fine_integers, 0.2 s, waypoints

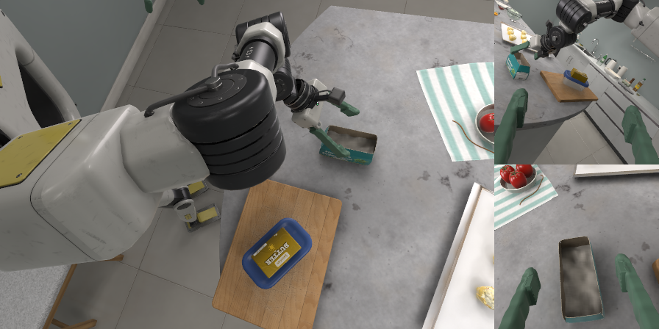R 649 -358 120, 50 -49 -71, -70 -71 0, 100. L 433 108 278, 0 -99 -12, -93 -4 38, 124. Camera 382 -550 786, 2 34 -94, 88 -45 -15
64854,-35766,12040,24649,-10158,10145,10002,43306,10755,27841,14725,-9904,8694,12400

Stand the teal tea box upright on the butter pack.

65341,-36354,10140,24655,-10155,10149,10002,43297,10739,27848,14719,-9913,8686,12400
